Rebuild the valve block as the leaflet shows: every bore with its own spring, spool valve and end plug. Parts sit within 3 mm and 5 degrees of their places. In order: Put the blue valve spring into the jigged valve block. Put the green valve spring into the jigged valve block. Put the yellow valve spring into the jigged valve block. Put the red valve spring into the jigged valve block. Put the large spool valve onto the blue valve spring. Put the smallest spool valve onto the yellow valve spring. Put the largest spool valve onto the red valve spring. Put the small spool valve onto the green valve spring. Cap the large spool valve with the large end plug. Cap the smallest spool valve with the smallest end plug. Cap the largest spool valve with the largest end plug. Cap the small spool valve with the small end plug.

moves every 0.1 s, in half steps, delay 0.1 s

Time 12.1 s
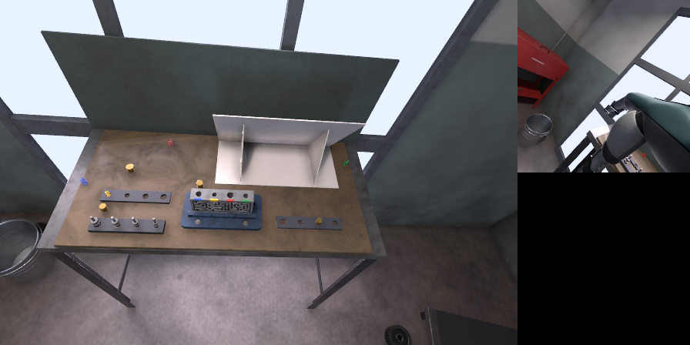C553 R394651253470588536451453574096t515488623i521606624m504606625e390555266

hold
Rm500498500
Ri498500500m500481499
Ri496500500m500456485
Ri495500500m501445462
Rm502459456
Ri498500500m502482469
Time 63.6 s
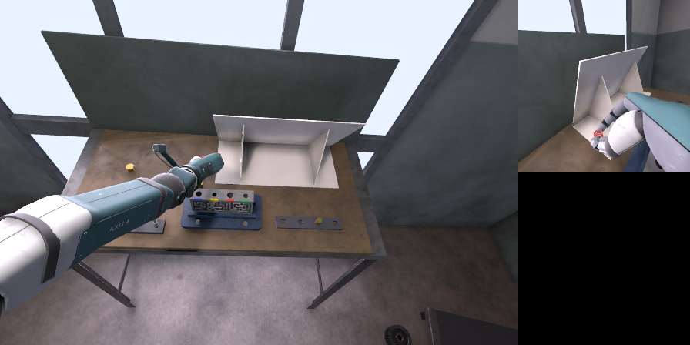C553 R481654369475568569594499534005t515532624i516558626m507545564e436569255

R571500418498516501500
R562510427500514500500
R549520443500512500500
R533522464500508500500
R518516484
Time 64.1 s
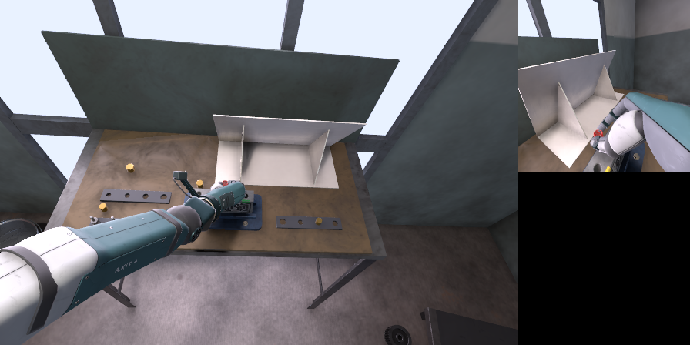C553 R496656351484568572598500521005t515532624i516558626m507545564e440566249

R508508494
hold
R500500500498500501500
hold
hold
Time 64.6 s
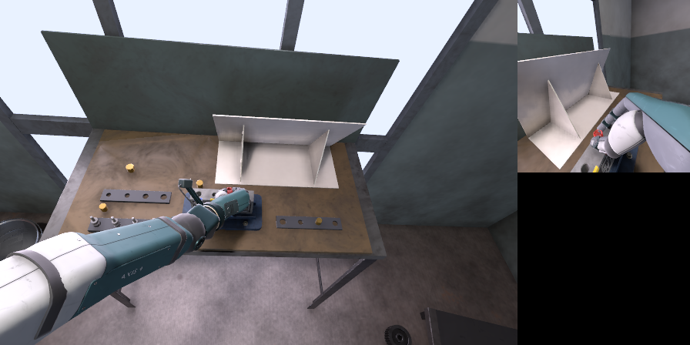C553 R497658350485568572598500520005t515532624i516558626m507545564e441566249

R500502500
R503504500
R504506502
R501508502
R500508500
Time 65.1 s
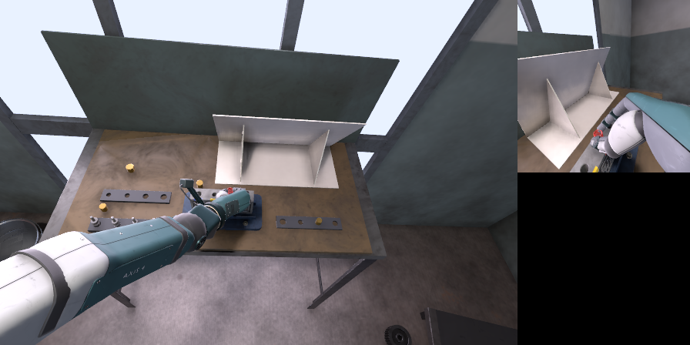C553 R498659350485568572598500520005t515532624i516558626m507545564e441567250

R500508500
R500506500
R500504500
hold
hold
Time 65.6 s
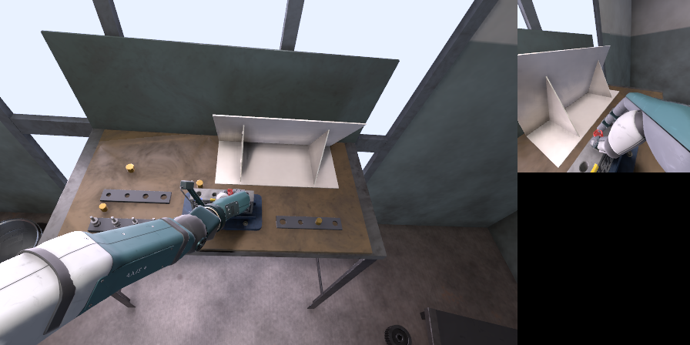C553 R498661350485568572598500520005t515532624i516558626m507545564e442568251

hold
R500504500
R500510500
hold
hold
hold
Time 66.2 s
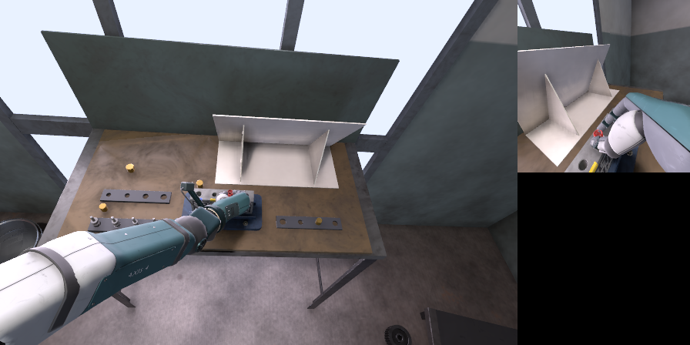C553 R498662350485568572598500520005t515532624i516558626m507545564e442568251

Rt500508498i502492497m500500499
R500498500t500503499i501497499
Rt500499500i500501500m500500501
R500494500t500497500i499503500m500500501
R500480500t500495500i499505500
R492464496t500493500i499509500m500500503
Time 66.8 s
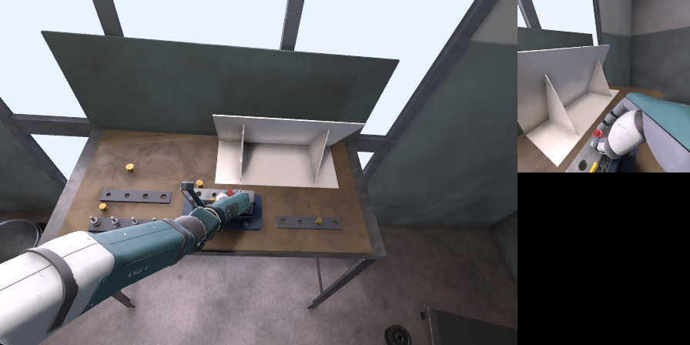C553 R498661350485568572598500520008t515530624i516561626m507545564e441567250

R466458483499496498500t500497500i499506500m499499507
R437460469499492498500i500503500m499500505
R416470462497490500500t500501500m500500502
R406482459497488500500m500500502
R404494459497486500500
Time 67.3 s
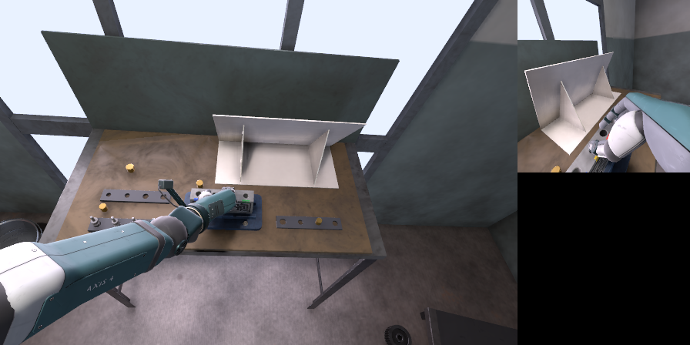C553 R484651343481569570597500526015t515526624i515568626m506544569e431558240

R402500460497486500500m500500502
R402504463497484500500m500500502
R400506464496482498500m500500502
R399512466494482499500m500500502
R398516468496482501500m500500502
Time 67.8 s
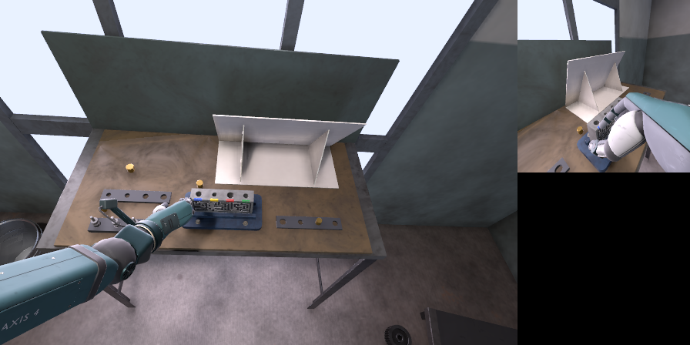C553 R458652332473571565592499539015t515526624i515568626m506544572e422552229

R398524471497480500500
R399530476497478500500
R405540483497478500500
R414548492497480500500
R436548503498486501500
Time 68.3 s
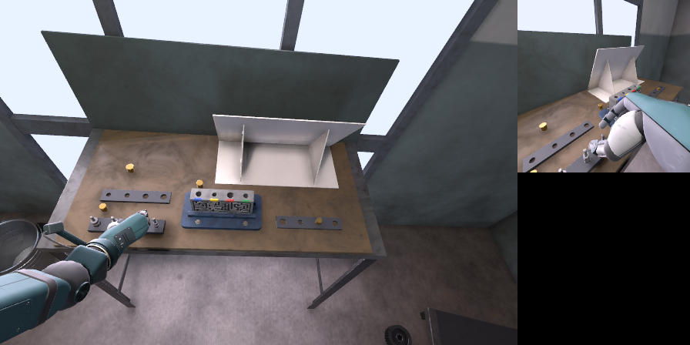C553 R433660326463573558584499555015t515526624i515568626m506544574e417552230

R459538510500490500500
R478522507
hold
hold
hold
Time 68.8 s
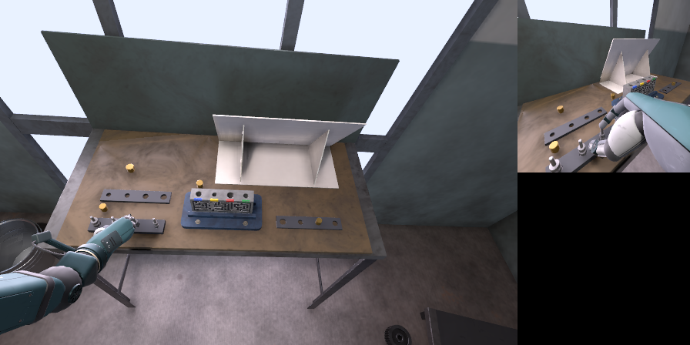C553 R426667327459573555580499560015t515526624i515568626m506544574e417554236

R490512513498498501500i500498500
R482526522500496500500t500504499i500495499
R475536530500494500500t500503500i500498500
R474536531500494500500t500504499i500496499
R479530525500494500500t500500501i500501500
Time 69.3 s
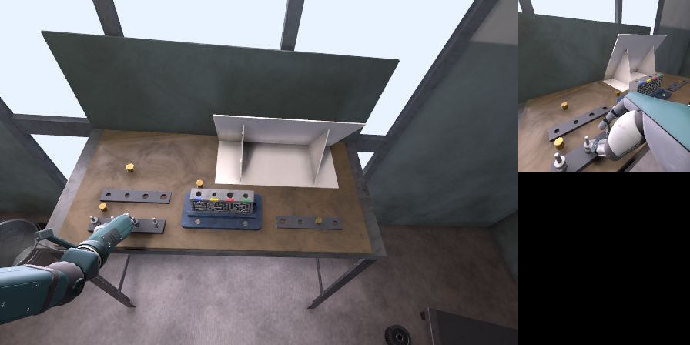C553 R422672332457573553578500563011t515529624i515565625m506544574e417558245

R485520517
R492510509i500501500
R494504505
R497502502500500500500
hold
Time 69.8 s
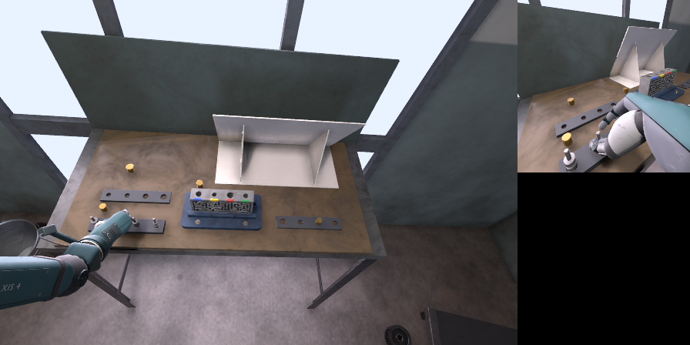C553 R419676335456573552576500565011t515528625i516564625m506544574e417561250

hold
hold
hold
R500500497
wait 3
Rt500507499i500497500
hold
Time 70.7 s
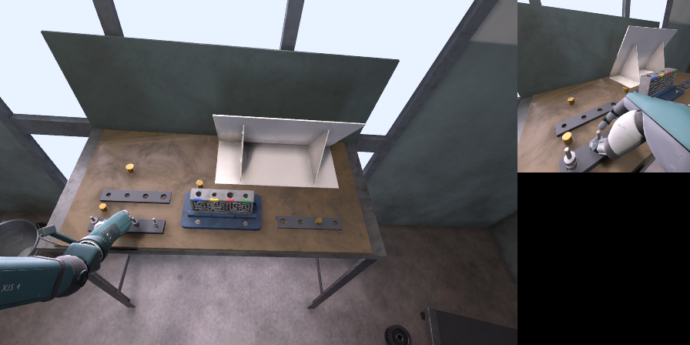C553 R419676335456573552576500565011t515529625i516564625m506544574e417560250

Rt500506500i500497501
Rt500504500i500496500
Rt500503500i500495500
Rt500504500i501494500
Rt500504500i501495500
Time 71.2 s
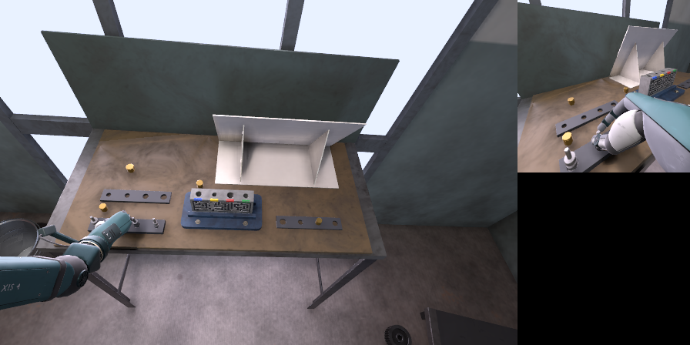C553 R419676335456573552576500565000t515537624i516558626m506544574e417560250

Rt499504500i500497500
Rt500503499i500496499
Rt500507497i501492497m500500497
Rt501508497i502490496
Rm500500497
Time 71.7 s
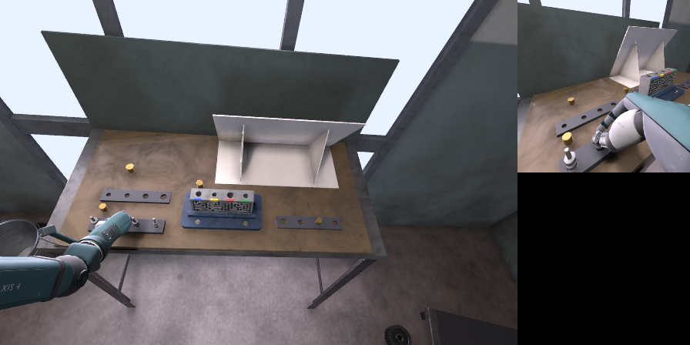C553 R419676335456573552576500565000t515538624i516556626m506544573e417560250

Rt501510497i501490497m500500497
Rm500500497
R500492500m500500497
R500476500
R503456500m500500497
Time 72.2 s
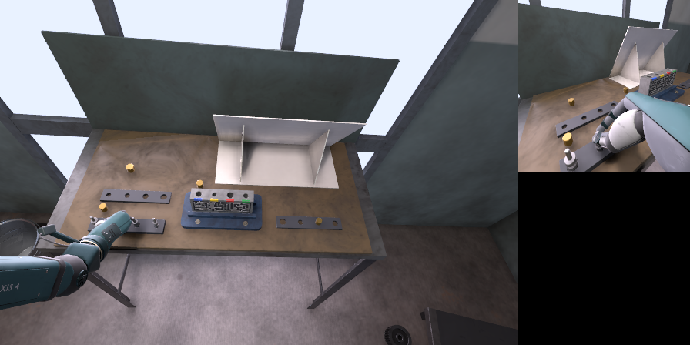C553 R419674335456573552576500565000t515538624i516555626m507544568e417559248

R507438502
R523428507500504500500
R548428513500510500500m500500497
R571436518500514500500
R584446522500518500500
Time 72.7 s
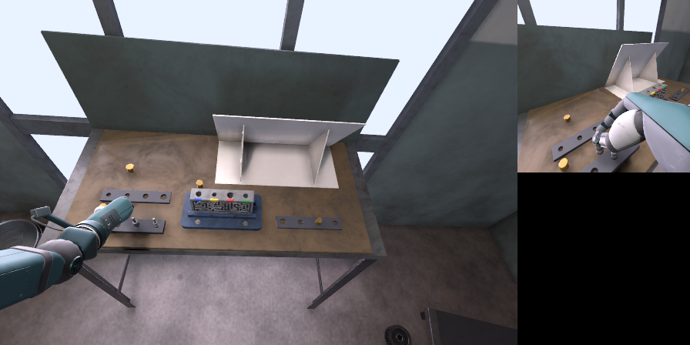C553 R428657337459573555580500559000t515538624i516555626m507544564e417553234

R591456525500518500500
R597464525500518500500
R601472524500518500500
R601478524500518500500
R601484524502516499500
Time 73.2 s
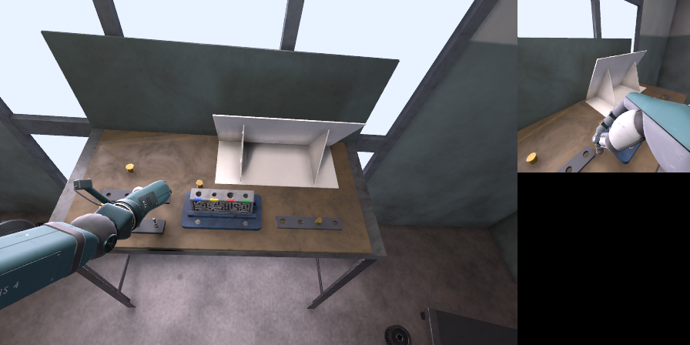C553 R453647344468573561589501545000t515538624i516555626m507544563e422554234

R604490525500516497500
R594502522500514500500
R574514516500512500500
R549518510
R525514503
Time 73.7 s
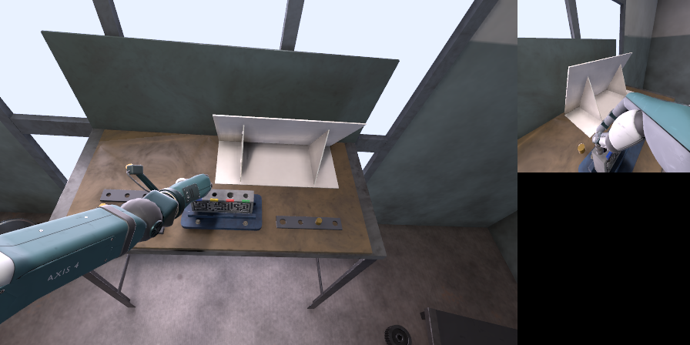C553 R474649350475573564593501536000t515538624i516555626m507544563e430558242

hold
hold
hold
hold
R502502499500500500500
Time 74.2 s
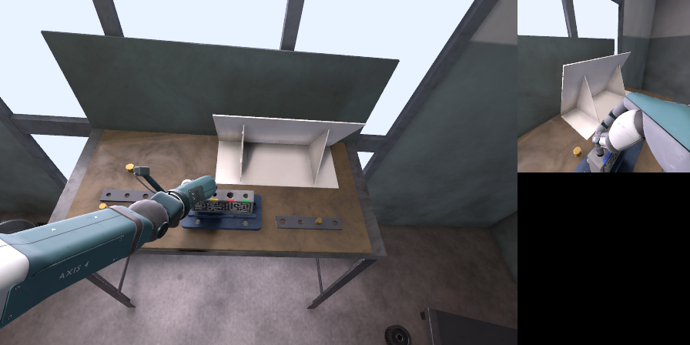C553 R475649350476573564594500535000t515538624i516555626m507544563e430559242

R503504500
R503506500
R503508500t502510497m500501499
R500508500
R500508500
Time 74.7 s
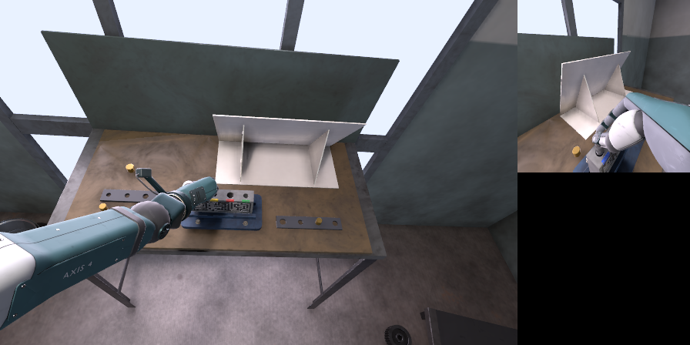C553 R476651350476573564594500535000t515538624i516555626m507545563e431559243

R500508500
R500506500
hold
hold
hold
R499512498
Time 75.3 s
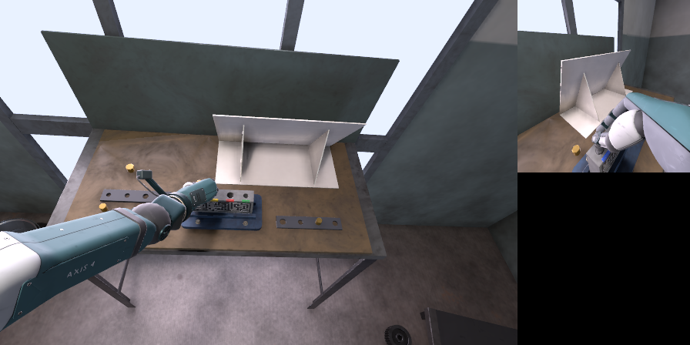C553 R476652350476573564594500535000t516538624i516555626m507545562e431560244

R499524498
R500532500
R500534500
R500532500
R500526500
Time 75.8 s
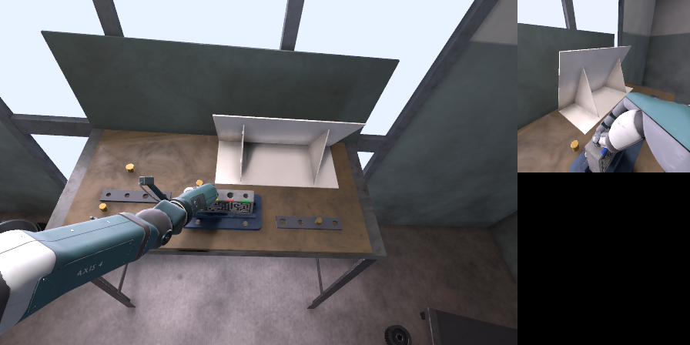C553 R476660350476573564594500535000t516539624i516555626m507545562e433563248

R499514498
hold
R500500500
hold
Rt501507498i501493498
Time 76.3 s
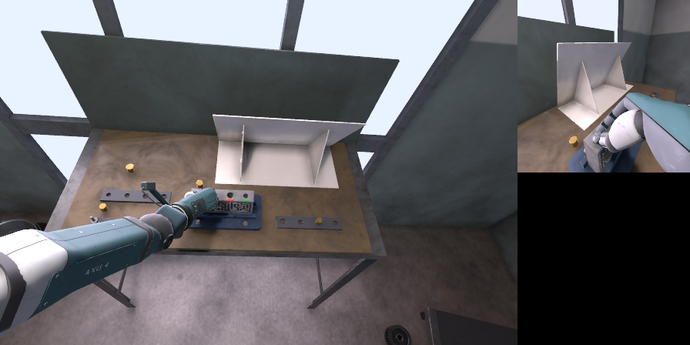C553 R476662350476573564594500535000t516539624i516555626m507545562e434563249

R500498500t500502499i500498499
R500496500t500499500i500501500
Rt500497500i500503500
R500494500t500495500i499505500
R499478498501500502500t500490500i499510499m500499505
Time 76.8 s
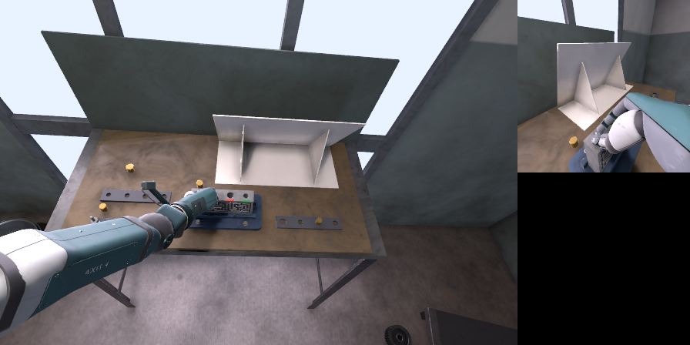C553 R476662350476573564594500535001t515535624i516559626m507545562e434563249

R494464492t500493500i499507499m500499504
R471464464m500499507
R449476436503498500500m500500503
R437498420503498500500i500499500m500498505
R431520419503496500500m500499504
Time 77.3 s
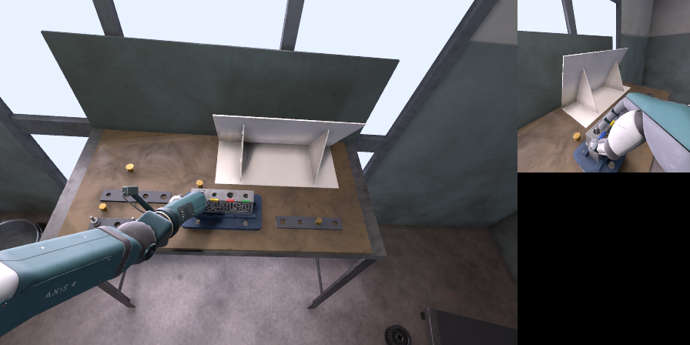C553 R467655338475572565593500536011t515529624i515566625m507544570e427556237

R430538425501494502500
R432548437501494502500
R447548463501494502500m499501502
R466542486
R482526499498496501500
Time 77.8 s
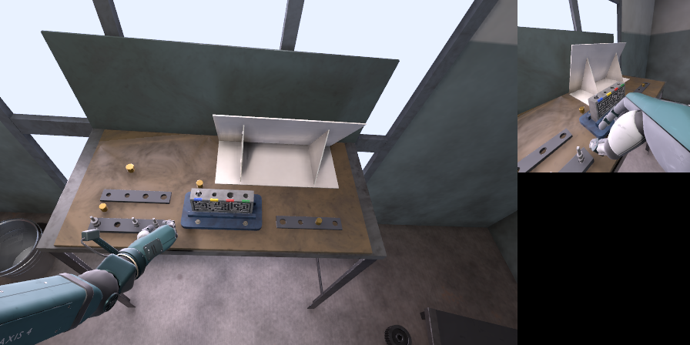C553 R452666325472570565592500540010t515528624i515565625m506543574e424555236

hold
hold
hold
R493512513500498500500
R486524527500496500500
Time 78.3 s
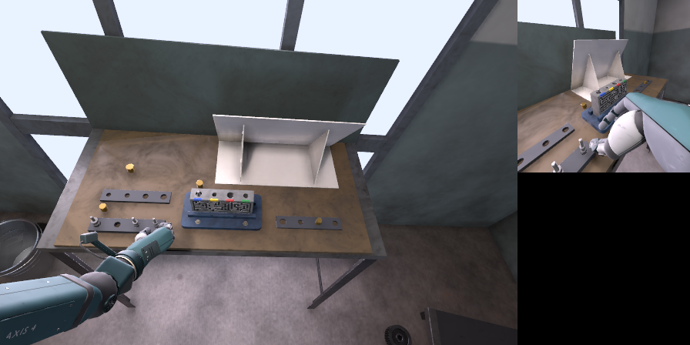C553 R451668326471571564591500542011t515528624i515565625m506543574e425556239

R483534536500494500500
R481534538500494500500
R484528531500494500500
R488520520
R493510511
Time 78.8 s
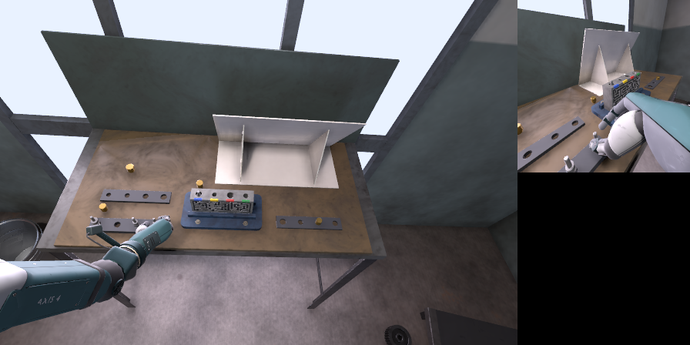C553 R446676334467571563589500546011t515528624i515565625m506543574e427562249

R497504505
R498500504502500499500
hold
R500500500500500500500
hold
Rt500505500i500496500
hold
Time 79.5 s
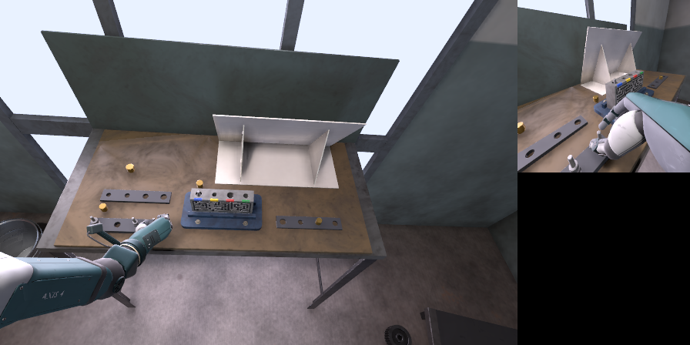C553 R446676335467570563589500547010t515529624i515565625m506543574e427562250

Rt500505500i500496500
Rt500505500i501496500
Rt500505500i501496500
Rt500505500i501496500
Rt500505500i500496500
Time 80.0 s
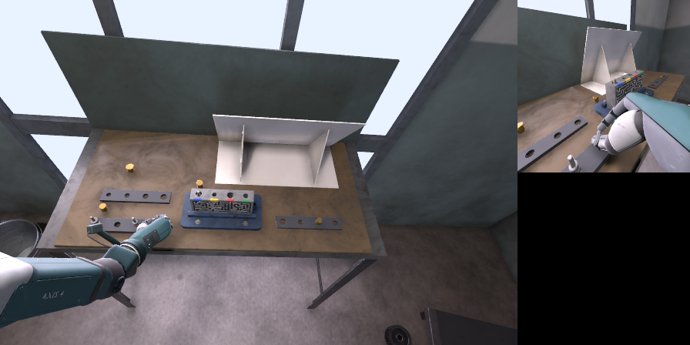C553 R446676335467570563589500547000t515537625i516558625m506544574e427562250

Rt500503500i500499500
Rt500504499i500497499m500500499
Rt500507497i501493497m500500497
Rt500509496i501491496
Rt501510497i502490497m500500497
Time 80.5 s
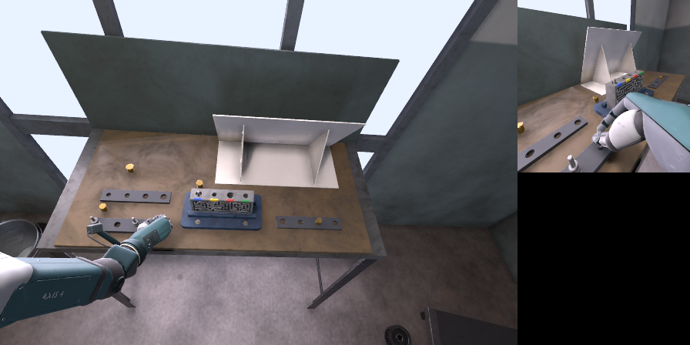C553 R446676335467570563589500547000t515539624i516557625m506544572e427562250

R500498500m500500497
R500486500m500500497
R500468500i501491497m500500497
R503448500
R510434503500502500500m500500497
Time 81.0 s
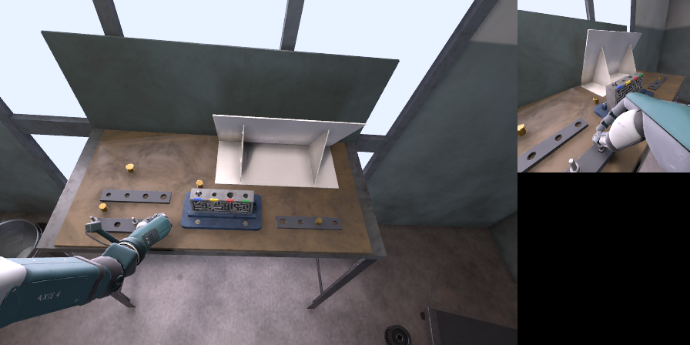C553 R446672335467570563589500547000t515539625i517556625m506544568e425559245

R532428511500506500500
R555428521500508500500m500500497
R568434528500510500500
R578442530500512500500m500501497
R585452530500514500500
